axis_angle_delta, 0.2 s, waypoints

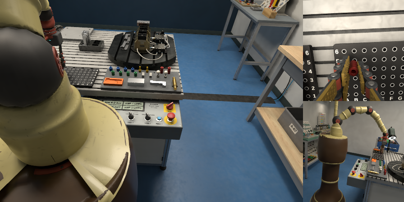R 721 153 965, 0 0 -100, -23 -97 0, 16. Base. Camera -250 -154 1505, 72 -18 -67, -21 -98 4

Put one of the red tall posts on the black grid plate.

position: -0.1 -0.2 0.0; rotation: 0.47 -0.03 -0.88 0.5; gripper: 0.0
base: 0.0 0.0 0.0
